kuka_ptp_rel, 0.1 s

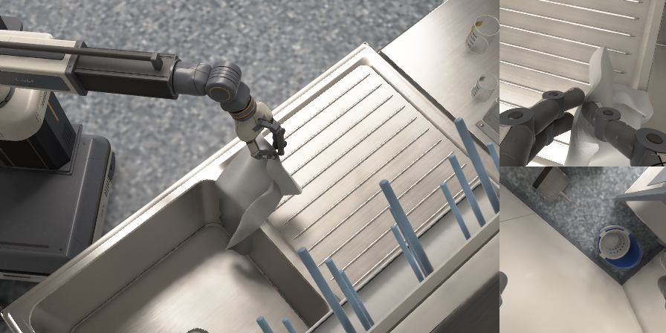R joints -18 109 226 0 -109 -72, 629 24 1178, 0 0 -100, 0 100 0, 126, tips 0 -75 146, 12 74 147, -12 74 147. L joints 84 98 189 8 -70 62, 162 883 1087, 18 46 -87, 85 -52 -10, 1, tips 0 8 147, 12 -7 148, -12 -14 146. Torso joints 701. Camera 808 888 2418, -41 -4 -91, -9 100 0

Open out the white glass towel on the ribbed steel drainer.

L: PTP_REL {A1 0.30, A2 1.77, A3 -5.3, A4 0.35, A5 -2.27, A6 -1.56}
L: GRIP(0.0)
